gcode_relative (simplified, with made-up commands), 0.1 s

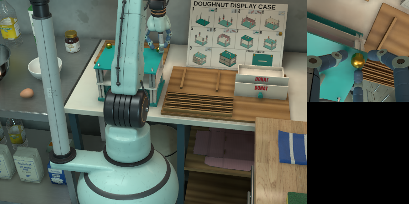R 476 -20 186, 0 0 -100, -18 -98 0, 41, tips 0 -29 146, 24 14 146, -24 14 146. Base. Camera -1022 -283 1088, 77 15 -61, 17 -99 -3

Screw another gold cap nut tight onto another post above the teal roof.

G91 G1 X0.0 Y0.0 Z0.0 A0.0 B0.0 C11.2 S39.2
